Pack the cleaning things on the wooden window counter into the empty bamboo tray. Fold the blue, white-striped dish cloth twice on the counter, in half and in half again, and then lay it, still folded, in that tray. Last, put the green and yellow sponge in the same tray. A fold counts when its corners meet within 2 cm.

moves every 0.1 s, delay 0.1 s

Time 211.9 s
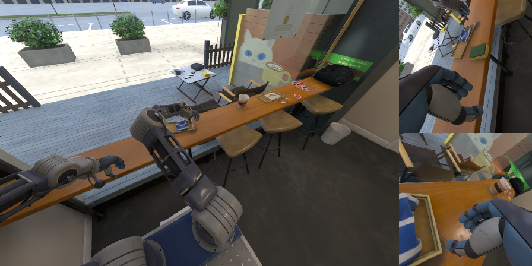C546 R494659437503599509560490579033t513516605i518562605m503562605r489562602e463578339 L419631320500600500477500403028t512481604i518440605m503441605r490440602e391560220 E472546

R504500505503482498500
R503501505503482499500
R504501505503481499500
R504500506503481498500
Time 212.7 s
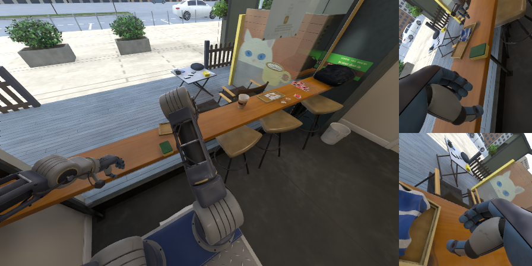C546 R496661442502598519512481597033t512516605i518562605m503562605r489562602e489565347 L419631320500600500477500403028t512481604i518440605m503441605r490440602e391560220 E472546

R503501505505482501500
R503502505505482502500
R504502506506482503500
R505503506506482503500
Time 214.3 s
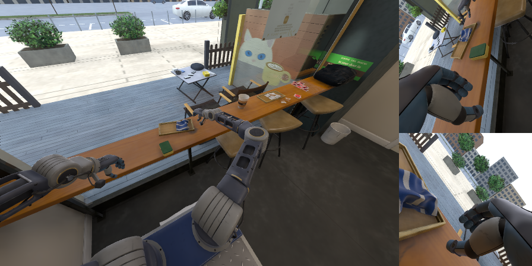C546 R499664452472590533438457566033t512516605i518562605m503562605r489562602e569626351 L419631320500600500477500403028t512481604i518440605m503441605r490440602e391560220 E472546

R502502506506482502500
R502502505506485502500
R501501502504491501500
R500499500
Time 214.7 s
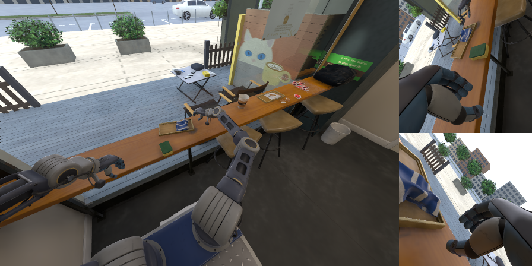C546 R500666454462587532427451548033t512516605i518562605m503562605r489562602e563637352 L419631320500600500477500403028t512481604i518440605m503441605r490440602e391560220 E472546

hold
hold
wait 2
R500498499
R499498499
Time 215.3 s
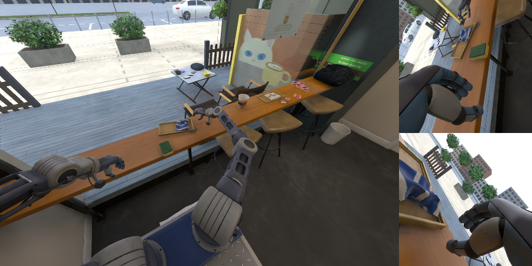C546 R500666454461587532426450545033t512516605i518562605m503562605r489562602e562638353 L419631320500600500477500403028t512481604i518440605m503441605r490440602e391560220 E472546

hold
hold
hold
R495495495498495496500
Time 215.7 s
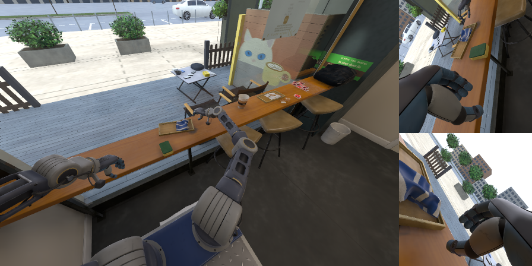C546 R499666454461587532426450545033t512516605i518562605m503562605r489562602e562638353 L419631320500600500477500403028t512481604i518440605m503441605r490440602e391560220 E472546

R489492491496489491500
R485490489496487489500
R483491487496487488500
R483492487495487488500
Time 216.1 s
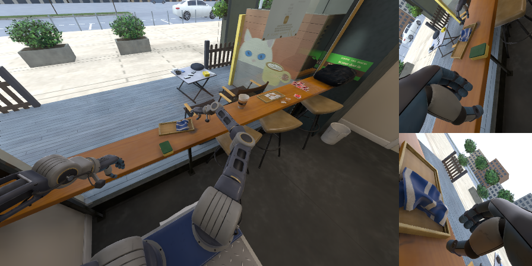C546 R495663451469592522414463536033t512516605i518562605m503562605r489562602e558631356 L419631320500600500477500403028t512481604i518440605m503441605r490440602e391560220 E472546

R484494488495487489500
R482497486496486489500
R481498485496486488500e475489509
R481498485495487488500
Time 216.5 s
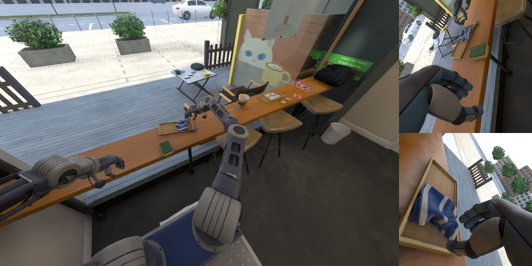C546 R487662445482598511404480519033t512516605i518562605m503562605r489562602e550623361 L419631320500600500477500403028t512481604i518440605m503441605r490440602e391560220 E472546

R482498486495488490500
R489498490497493494500
hold
R500499499
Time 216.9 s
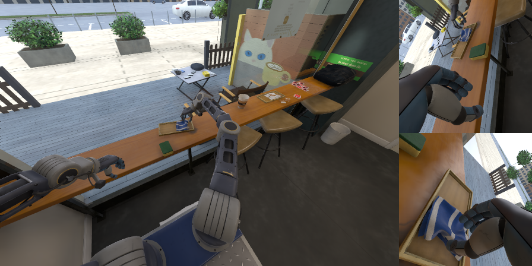C546 R482662440493600503400493506033t512516605i518562605m503562605r489562602e540619364 L419631320500600500477500403028t512481604i518440605m503441605r490440602e391559220 E472546

hold
R498499499t500506500i500496500m500495500r500495500
R491502498500498499500
R481506498500497498500t500506500i500496500m500495500r500495500
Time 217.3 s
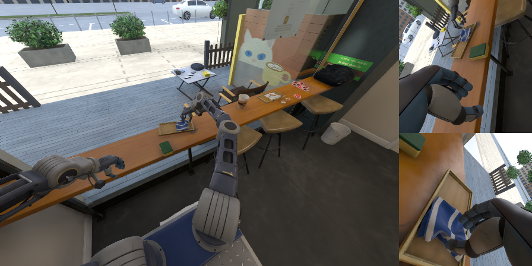C546 R480662440494600503400493505026t513520605i518559605m503558605r489559602e538619365 L419631320500600500477500403028t512481604i518440605m503441605r490440602e391560220 E472546

R476507498499497498500i500496500m500496500r500497500
R477508498499497498500t500503499i500499500m500499500r500498500
R480511497500497498500t501508498i500496499m500498499
R484515498500498499500t500502500i500499500m500499500
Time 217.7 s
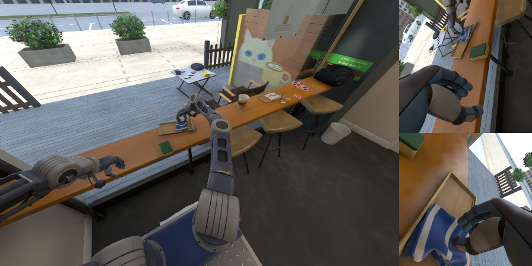C546 R470667440497600502400497501017t513526604i518556605m503555605r489556602e529620367 L419631320500600500477500403028t512481604i518440605m503441605r490440602e391559220 E472546

R490516499t500505499i500497500m500498500
R496516499t499496501i500500501m500500501
R500513499
R501510499
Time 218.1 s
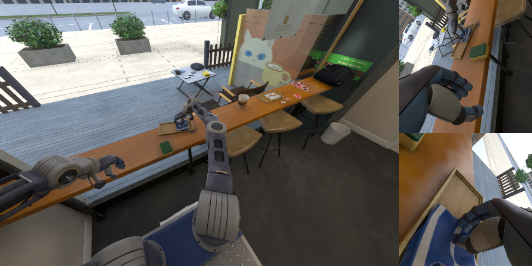C546 R468674439497600502400497500016t512526604i518554605m503555606r489555602e525623367 L419631320500600500477500403028t512481604i518440605m503441605r490440602e391560220 E472546

R501505499
hold
hold
hold
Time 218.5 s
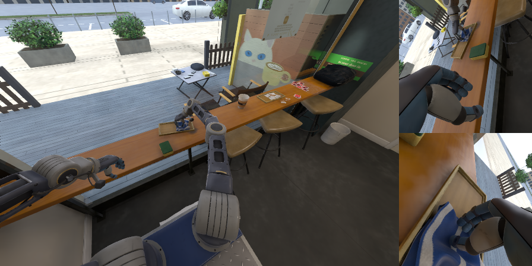C546 R468675439497600502400497500018t513524604i518555606m503555606r489555602e525624367 L419631320500600500477500403028t512481604i518440605m503441605r490440602e391560220 E472546

hold
Rt501499500
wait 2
R502500499500500502500
R502500499500500505500
R502500498500502504500
R502500496500503502500
R503500496500504500500
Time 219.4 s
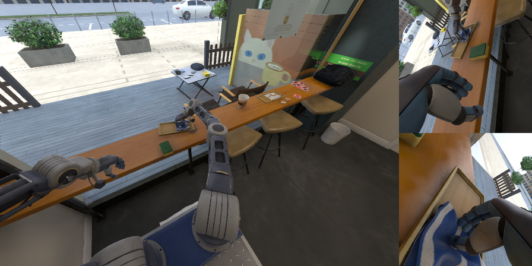C546 R468675439492600502400492502017t513525604i518555606m503555606r489555602e529625366 L419631320500600500477500403028t512481604i518440605m503441605r490440602e391560220 E472546

R503500496500505500500
R503500495500505500500e515506497
R503500495500505500500t500498501e514506497
R502500496500504500500e510502498
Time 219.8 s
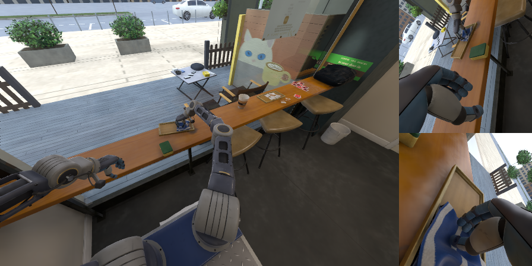C546 R469675438492600502401492508017t512525604i518555606m503555606r489555602e534626365 L419631320500600500477500403028t512481604i518440605m503441605r490440602e391560220 E472546

R502500496500503500500t501497501e509499498
R502501497500502500500
hold
hold
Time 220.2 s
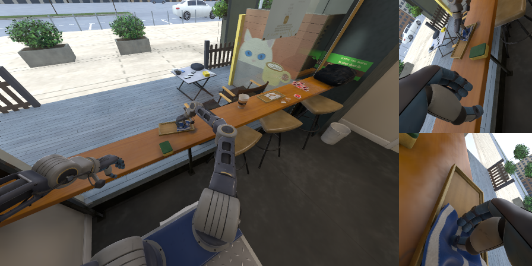C546 R470675437492600503401492512017t512525604i518555606m503555606r489555602e538626364 L419631320500600500477500403028t512481604i518440605m503441605r490440602e391560220 E472546

R501500497500502500500t502496501
R502500496500504500500
R503500496500505500500
R502501496500505500500
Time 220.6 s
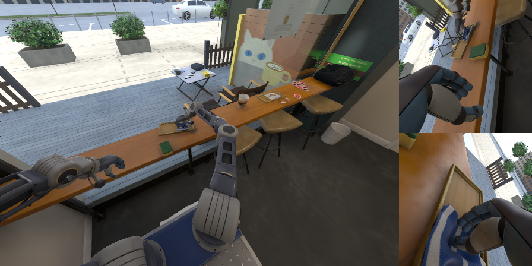C546 R470675436493600503401492515018t512524605i518555606m503555606r489555602e540625364 L419631320500600500477500403028t512481604i518440605m503441605r490440602e391560220 E472546

R502501495500504500500
R502501495500504500500
hold
hold
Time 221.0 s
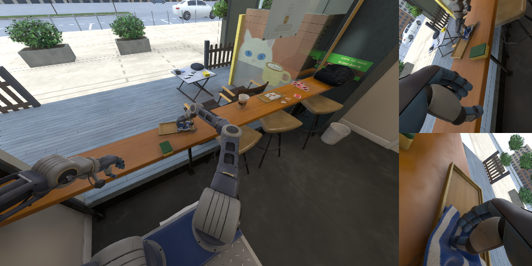C546 R471675435493600504403492522018t512524605i518555606m503555606r489555602e544624363 L419631320500600500477500403028t512481604i518440605m503441605r490440602e391560220 E472546

Rt502497500
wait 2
R500500500500498501500
R499500501500496501500t503497501
R499500502500496500500
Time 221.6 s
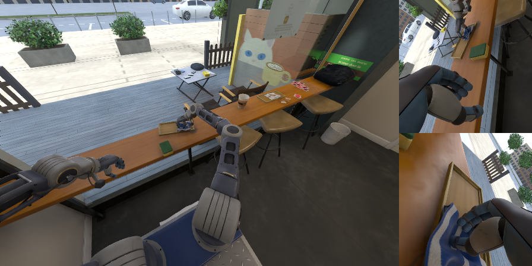C546 R471675435492600504402492520019t513523604i518555606m503555606r489555602e543625363 L419631320500600500477500403028t512481604i518440605m503441605r490440602e391560220 E472546

R498500502500496500500t501498501
R499501502500497500500
R499501501500498500500t498500500
R499501500500498500500
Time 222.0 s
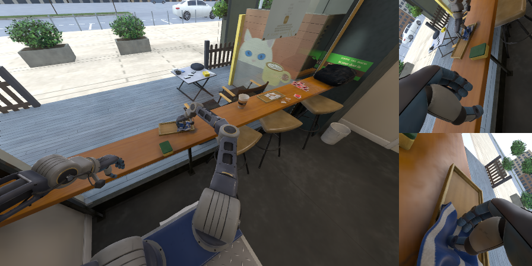C546 R470675436492600503402492516020t516522605i518555606m503555606r489555602e540625364 L419631320500600500477500403028t512481604i518440605m503441605r490440602e391560220 E472546

Rt497500500
Rt497501500
hold
Rt497501500
hold
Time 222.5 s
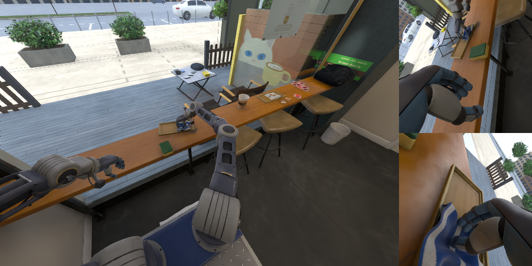C546 R470675436492600503401492514018t513524605i518555606m503555606r489555602e539625364 L419631320500600500477500403028t512481604i518440605m503441605r490440602e391560220 E472546

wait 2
R500499500t499500500
R500496500
R500492499t499500500
R501487499
R501478499t501500500
